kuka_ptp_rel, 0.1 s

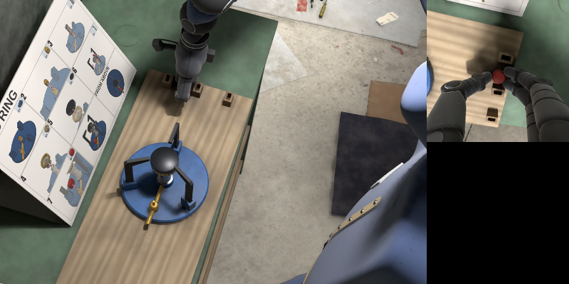R joints 124 25 -127 122 -54 11 -117, 655 -74 38, 7 4 -100, 49 -87 0, 22, tips 0 -23 177, 15 21 178, -15 22 178. Torso joints 582. Camera 103 640 1428, 26 -40 -88, -78 -63 6

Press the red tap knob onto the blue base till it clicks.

GRIP(5.1)
SET_thumb({thumb_x 0.0, thumb_y 8.5, thumb_z -3.9})
SET_index({index_x 0.0, index_y -6.4, index_z -2.3})
SET_middle({middle_x 0.0, middle_y -6.8, middle_z -2.4})
